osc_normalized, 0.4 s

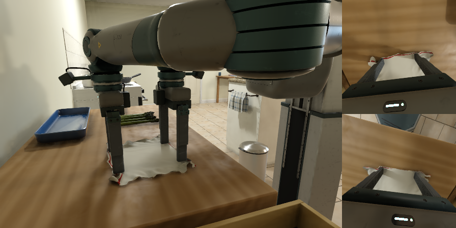R 485 230 13, 1 0 -100, -27 96 0, 112. L 631 266 13, -1 0 -100, 26 -97 0, 111. Base. Camera 539 742 235, -10 -96 -24, -99 11 -2

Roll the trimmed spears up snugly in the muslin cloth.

[-0.019, -0.003, 0.006, -0.004, 0.005, -0.002, -0.84, 0.015, 0.007, 0.000, -0.012, -0.002, -0.004, -0.82, 0.000, 0.000, 0.000]
